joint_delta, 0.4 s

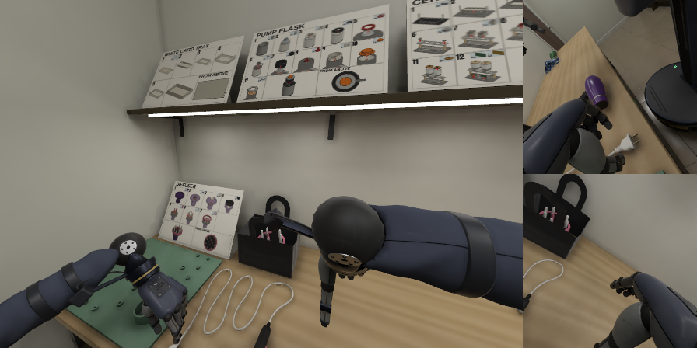R joints 114 7 -84 106 -101 98 -82, 435 76 236, 0 0 -100, 100 0 0, 96, tips 15 -12 123, 21 106 124, 4 106 125, -13 107 122, -28 104 102. L joints 125 116 -115 121 116 -90 -68, 277 404 68, 0 -1 -100, -19 98 -1, 26, tips 15 -19 124, 16 -76 125, 6 -44 74, -10 -40 66, -22 -39 60. Torso joints 577. Base. Head 32 14. Camera 130 49 539, 83 51 -25, 52 -85 0

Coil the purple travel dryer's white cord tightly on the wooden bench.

R499500499501499500501500 L497504492501494507494495t500496500i500503500m500500499r500500499l501500499 B500500500
